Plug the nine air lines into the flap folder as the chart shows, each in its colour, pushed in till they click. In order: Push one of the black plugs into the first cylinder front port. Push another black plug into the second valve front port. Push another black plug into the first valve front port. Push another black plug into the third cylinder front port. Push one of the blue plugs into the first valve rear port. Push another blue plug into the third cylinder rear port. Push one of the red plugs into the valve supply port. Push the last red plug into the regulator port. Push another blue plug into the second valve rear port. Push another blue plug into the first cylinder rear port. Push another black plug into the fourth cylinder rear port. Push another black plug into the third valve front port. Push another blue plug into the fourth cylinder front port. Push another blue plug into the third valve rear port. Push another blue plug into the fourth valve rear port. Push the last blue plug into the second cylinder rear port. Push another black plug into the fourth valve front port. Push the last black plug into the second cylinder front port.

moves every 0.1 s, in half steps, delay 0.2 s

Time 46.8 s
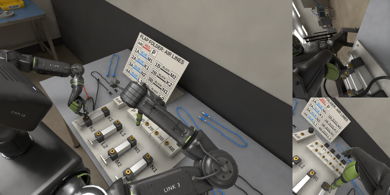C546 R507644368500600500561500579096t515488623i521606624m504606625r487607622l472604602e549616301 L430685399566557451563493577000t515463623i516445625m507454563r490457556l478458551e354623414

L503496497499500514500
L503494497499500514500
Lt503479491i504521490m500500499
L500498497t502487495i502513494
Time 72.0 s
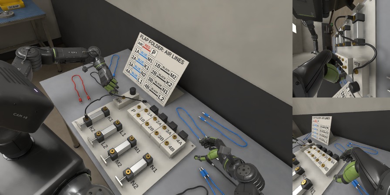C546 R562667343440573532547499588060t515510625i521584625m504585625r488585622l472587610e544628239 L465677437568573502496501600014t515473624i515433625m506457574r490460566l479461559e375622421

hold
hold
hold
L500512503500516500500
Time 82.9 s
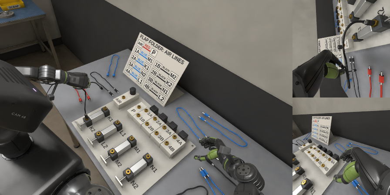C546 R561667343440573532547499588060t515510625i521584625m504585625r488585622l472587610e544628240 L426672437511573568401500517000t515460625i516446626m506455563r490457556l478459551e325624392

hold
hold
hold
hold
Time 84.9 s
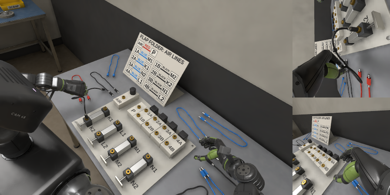C546 R561667343440573532547499588060t515510625i521584625m504585625r488585622l472587610e544628240 L422683431515575565403500522000t515460625i516446626m506455563r490457556l478459551e322625388

L490522488t501494497i502508497m500500502r500501502l500500501
L496506495t500507499i499493500m500500505r500502506l501501503
Lt500516499i498481500m500503509r500501506l500501505
Lt500516500i498480500m500501507r500502508l500501504
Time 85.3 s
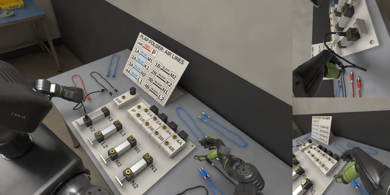C546 R561667343440573532547499588060t515510625i521584625m504585625r488585622l472587610e544628240 L419690427518576562404501526000t515461625i517446626m506455563r490457556l478459551e321626386

Lt500513500i499485498m500500503
Lt500505500i499492498m500500502l500500502
Lt500501500m500500502
Li499499499m500500503l500500502
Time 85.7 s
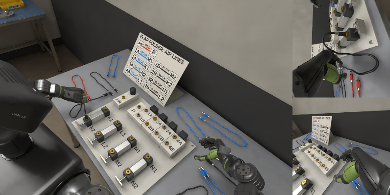C546 R561667343440573532547499588060t515510625i521584625m504585625r488585622l472587610e544628240 L419690427517576562404501526020t515477624i515427626m506457571r490460565l478460556e320626386

Lt500499500i500501500
L499496498i500502500
L499486498i501503501l501501501
L500472500l501501501
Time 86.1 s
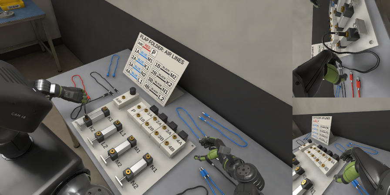C546 R561667343440573532547499588060t515510625i521584625m504585625r488585622l472587610e544628240 L419690427517576562404500526023t515478624i514424624m506457574r490460566l478460558e321626386

L501464502i501503501
L504458505t500499500i500503500
L509444513t500496500
L515432521t500498500i500503500
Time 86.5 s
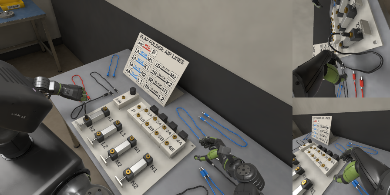C546 R561667343440573532547499588060t515510625i521584625m504585625r488585622l472587610e544628240 L420685427517576562404500526021t515478624i515427625m506457574r490460566l479461559e320625384

L518428524t500497500i500503500
L518432524t500501500i500502500
L510456515t500496499i500503499
Lt500501500i499500500
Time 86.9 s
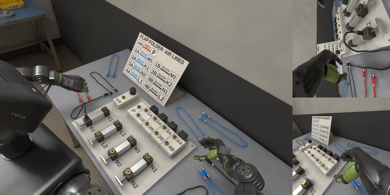C546 R561667343440573532547499588060t515510625i521584625m504585625r488585622l472587610e544628240 L423672431518576562404500527017t515475624i515430625m506457574r490460566l479461559e321624386

L497498500500500500500
Li500499501
hold
L500498500
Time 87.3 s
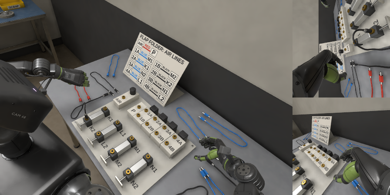C546 R561667343440573532547499588060t515510625i521584625m504585625r488585622l472587610e544628240 L424666433517576562404500527016t515475624i515431625m506457574r490460566l479461559e322624388

L500500500501502502500t500499500i500501500
L500504506511508509500t500495499i500506499m500500499r500499499
L496508511517514517500t500499500i500501500m500499500r500499500
L498508513520518520500t500496499i500505499m500500499
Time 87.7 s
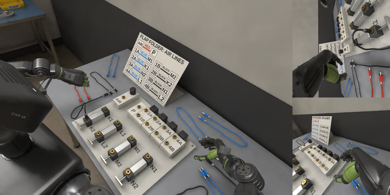C546 R561667343440573532547499588060t515510625i521584625m504585625r488585622l472587610e544628240 L424667433517576563404499528017t515475624i515431626m506457574r490460566l479461559e322624388

L499508514521520521500t500501500i500499500m500500501r500500501
L500508513521520521500
L499508511521520521500t500502501
L498506513521520521500
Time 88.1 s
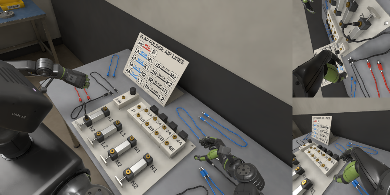C546 R561667343440573532547499588060t515510625i521584625m504585625r488585622l472587610e544628240 L424668437516568572410479539012t515472624i515434625m506457574r490460566l479461559e324623391

L498506513520520520500
L499506511520520520500
L500504513520520520500
L500504513518520521500
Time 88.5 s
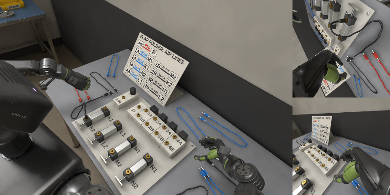C546 R561667343440573532547499588060t515510625i521584625m504585625r488585622l472587610e544628240 L424670440517559579422459547015t515474625i515433625m506457574r490460566l479461559e327622394

L500504513518520521500
L502504511518522521500
L501504510518522521500
L501504510518522521500
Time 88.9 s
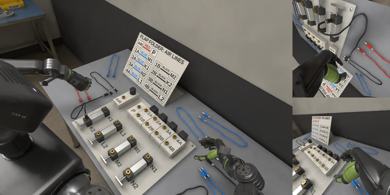C546 R561667343440573532547499588060t515510625i521584625m504585625r488585622l472587610e544628240 L424671443521550584438440551015t515474625i515433625m506457574r490460566l479461559e329622397

L503504510517522520500
Re502500499 L503502510517522520500e515490514
L503502510518522521500
L503502510518522521500
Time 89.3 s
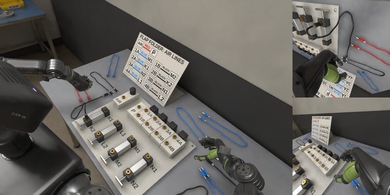C546 R561667343440573532547499588060t515510625i521584625m504585625r488585622l472587610e544628240 L426672445529543586458425551015t515474625i515433625m506457574r490460566l479461559e332622400

L504504507515522521500
L505502509515522521500
L505502509515522521500
L505502509515522521500
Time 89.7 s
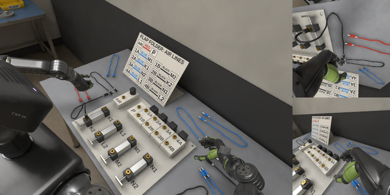C546 R562667343440573532547499588060t515510625i521584625m504585625r488585622l472587610e544628240 L427672448537536585479414546015t515474625i515433625m506457574r490460566l479461559e335620403

L505502509517522523500
L507502508515522524500
L507502508514522522500
L505504506514524522500
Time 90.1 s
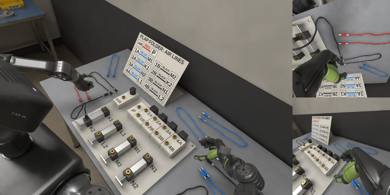C546 R561667343440573532547499588060t515510625i521584625m504585625r488585622l472587610e544628240 L429673450546533583502407536015t515474625i515433625m506457574r490460566l479461559e339619405

L505504506514522522500
L507502505514522522500
L508502506514522522500
L508502506514524522500
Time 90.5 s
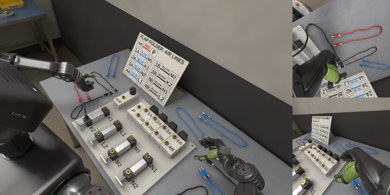C546 R561667343440573532547499588060t515510625i521584625m504585625r488585622l472587610e544628240 L431674451554533577523406525015t515474625i515433625m506457574r490460566l479461559e342619408

L507502505514524522500e516490510
L505504503512522524500
L508504503512522524500
L508504503512522524500
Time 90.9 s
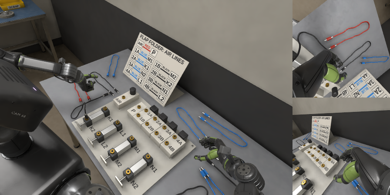C546 R562666343440573532547499588060t515510625i521584625m504585625r488585622l472587610e544628240 L433675453561536571543410509015t515474625i515433625m506457574r490460566l479461559e346618410

L508502503512522524500
L508502503511522522500
L508504503510522523500
L508504503511522525500
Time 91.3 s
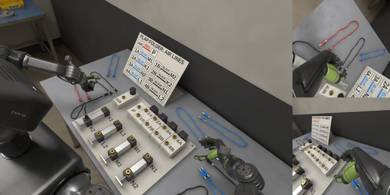C546 R562667343440573532547499588060t515510625i521584625m504585625r488585622l472587610e544627240 L436677453566541563558419492015t515474625i515433625m506457574r490460566l479461559e350617412

L508504503512522524500e523488509
L508506503512522524500
L507504502511522525500
L507502502511522525500
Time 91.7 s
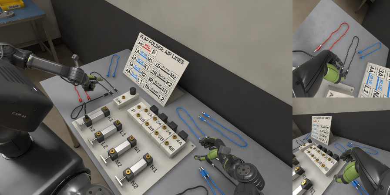C546 R562667343440573532547499588060t515510625i521584625m504585625r488585622l472587610e544628239 L438679454568548555569432475015t515474625i515433625m506457574r490460566l479461559e354615414

L508504501511522525500
L508506501509520526500
L508506501509520526500
L507506502509522526500e519508507
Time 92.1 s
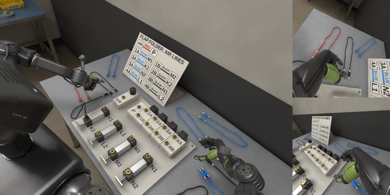C546 R562667343440573532547499588060t515510625i521584625m504585625r488585622l472587610e544628239 L440680454566558548575449458015t515474625i515433625m506457574r490460566l479461559e359613416

L506506500509522526500
L506506500509520526500
L507506499509520526500
L508504501511520528500
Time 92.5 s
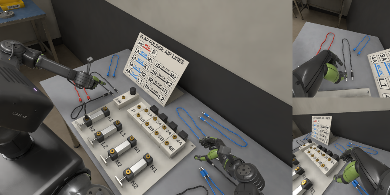C546 R562667343440573532547499588060t515510625i521584625m504585625r488585622l472587610e544628239 L442682454561567542575468443015t515474625i515433625m506457574r490460566l479461559e363614418

L508504501511520528500
L507504499509520526500e521502506
L506506500508518525500e520510504
L503520500506512519500
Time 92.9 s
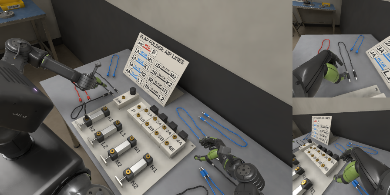C546 R562667343440573532547499588060t515510625i521584625m504585625r488585622l472587610e544628239 L444684455551577539569491428015t515474625i515433625m506457574r490460566l479461559e370613419

L500534500505508512500
L500542500
L499550498
L497540500500500500500
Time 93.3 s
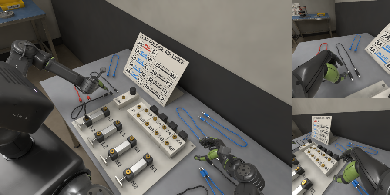C546 R562667343440573532547499588060t515510625i521584625m504585625r488585622l472587610e544628239 L445690455545581538564500423015t515474625i515433625m506457574r490460566l479461559e373615420

L499526498
L499518498
L497514500
hold
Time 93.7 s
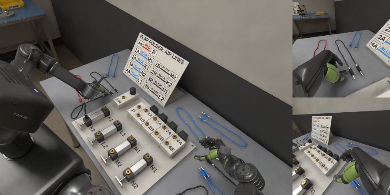C546 R562667343440573532547499588060t515510625i521584625m504585625r488585622l472587610e544628239 L445698455545581538564500423015t515474625i515433625m506457574r490460566l479461559e376619421

L497500500
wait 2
L499506498
L499514498500498500500
L499518498
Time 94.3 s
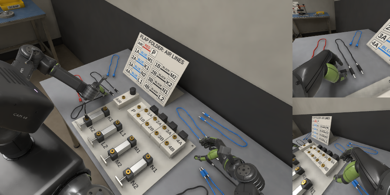C546 R562667343440573532547499588060t515510625i521584625m504585625r488585622l472587610e544628239 L445700455545581538564500423015t515474625i515433625m506457574r490460566l479461559e377621421

L499516498500498500500
L499510498
L499506498
L497506500
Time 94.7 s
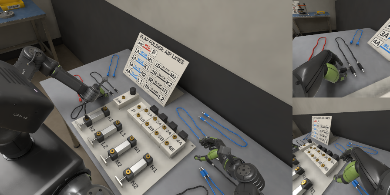C546 R562667343440573532547499588060t515510625i521584625m504585625r488585622l472587610e544628239 L445703455545581539565500424015t515474625i515433625m506457574r490460566l479461559e378623421

L497506500
L497504500
hold
Lt499494500i499504500
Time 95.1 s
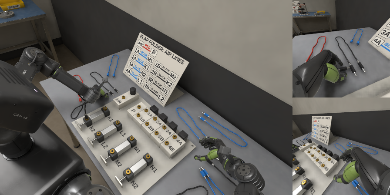C546 R562667343440573532547499588060t515510625i521584625m504585625r488585622l472587610e544628239 L445705455545581539565500424014t515474625i515433625m506457574r490460566l479461559e379624421

Li500504500
Lt499494500i500504500
Lt499494499i501505500
Lt498495499i500504500
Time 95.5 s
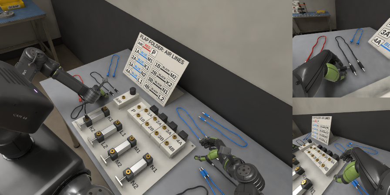C546 R562667343440573532547499588060t515510625i521584625m504585625r488585622l472587610e544628239 L445705454545581539565500424009t516470625i515436625m506457574r490460566l479461559e379624421

Lt498495500i500504500
Li500505500
Lt499499499i500503499
Lt499495497i501507497m500500498r500500498l500500499
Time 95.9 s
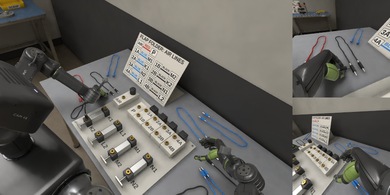C546 R562667343440573532547499588060t515510625i521584625m504585625r488585622l472587610e544628239 L445705455545581539565500424003t516466625i515439626m506457574r490460566l479461559e379624421

Lt500490496i502510496m500500497r500500497l501500497
Lt500489496
Lm500500497r500500497
Lt500491497i501506498m500500497r500500497l500500498
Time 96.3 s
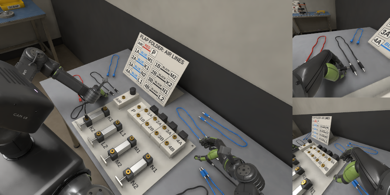C546 R562667343440573532547499588060t515510625i521584625m504585625r488585622l472587610e544628239 L445705455545581539565500424002t516466624i516442625m506456572r490460564l479461558e379624421

Lt499495499i500503499m500500497l500500498
Lt499497499i500502499m500500497r500500497l500500498
Li500503499m500500497r500499498l500499498
hold
